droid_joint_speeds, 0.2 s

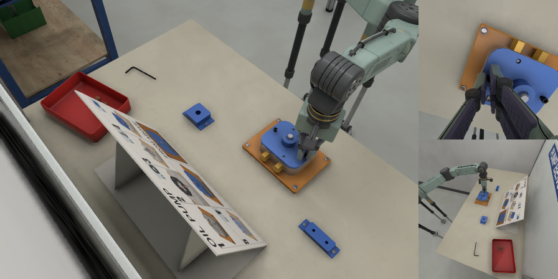R joints -68 97 77 65 -90 -105 159, 734 373 73, 0 0 -100, 40 -91 0, 4. Torso joints 618. Base. Camera 1191 578 766, -36 -45 -82, -78 63 -1

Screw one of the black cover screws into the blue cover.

[0.00, 0.00, 0.00, -0.01, 0.00, 0.00, 0.01, 0.84, 0.000, 0.000, 0.000, 0.00]
